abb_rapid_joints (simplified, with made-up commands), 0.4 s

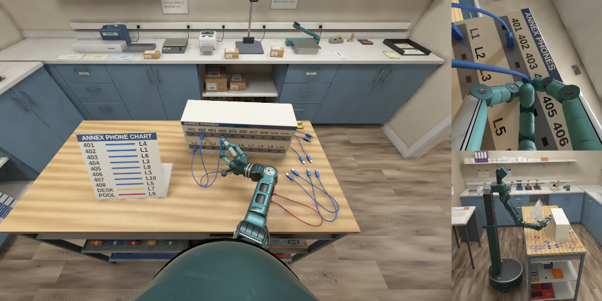R joints 23 24 64 77 -85 -50, 639 6 149, 77 56 30, 21 -67 71, 9, tips 0 -10 149, 14 8 154, 10 -6 134. Torso joints 737. Base. Head 0 50. Camera 107 0 728, 64 0 -77, 0 -100 0
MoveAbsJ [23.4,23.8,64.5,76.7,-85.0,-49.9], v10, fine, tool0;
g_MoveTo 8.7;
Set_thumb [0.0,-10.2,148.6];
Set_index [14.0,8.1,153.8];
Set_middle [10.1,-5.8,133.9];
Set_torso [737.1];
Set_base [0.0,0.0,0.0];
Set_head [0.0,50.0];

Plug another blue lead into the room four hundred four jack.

MoveAbsJ [23.1,24.8,62.9,76.8,-84.7,-50.4], v20, fine, tool0;
g_MoveTo 0.0;
Set_thumb [0.0,5.9,139.0];
Set_index [-5.6,-3.7,142.0];
Set_middle [9.8,-5.8,134.1];
Set_base [0.1,0.0,0.0];
